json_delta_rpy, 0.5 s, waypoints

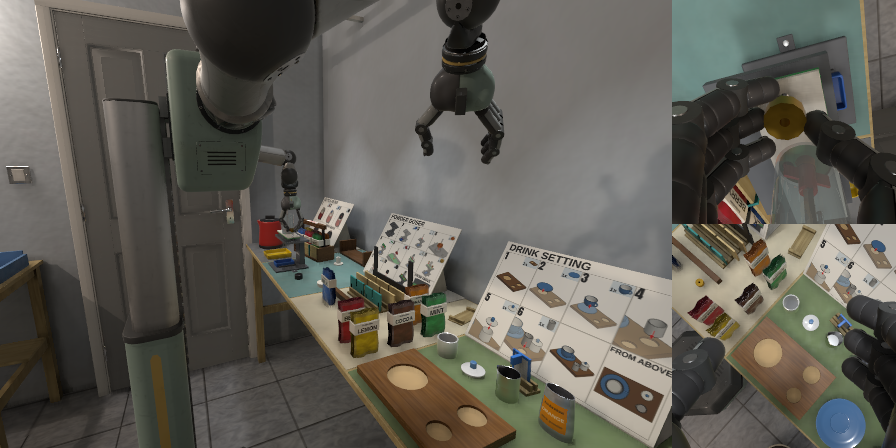R 416 -422 1322, 45 45 -77, 71 -71 0, 79, tips 0 -49 145, 23 47 146, 0 47 147, -23 48 147. L 406 522 1005, 2 -3 -100, -94 35 -3, 22, tips 0 21 145, 23 -12 146, 0 -19 147, -23 -12 145. Base. Camera -33 -860 1296, 42 89 -19, 90 -43 -1

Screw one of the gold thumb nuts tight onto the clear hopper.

{"right": {"position": {"x": -1.1, "y": -0.3, "z": 0.0}, "rotation": {"roll": -0.2, "pitch": -0.1, "yaw": 0.3}, "thumb": {"thumb_x": 0.0, "thumb_y": 0.2, "thumb_z": -0.1}, "ring": {"ring_x": 0.0, "ring_y": -0.1, "ring_z": 0.0}}, "left": {"position": {"x": -0.3, "y": -0.6, "z": -9.2}, "rotation": {"roll": 0.2, "pitch": 0.0, "yaw": 0.0}, "grip": 0.06, "thumb": {"thumb_x": 0.0, "thumb_y": -8.0, "thumb_z": -2.0}, "index": {"index_x": 0.0, "index_y": 0.0, "index_z": -0.1}, "middle": {"middle_x": 0.0, "middle_y": 10.0, "middle_z": -3.4}, "ring": {"ring_x": 0.0, "ring_y": 0.1, "ring_z": 0.1}}, "base": {"forward": 0.2, "left": -0.1, "turn_left": 0.0}}
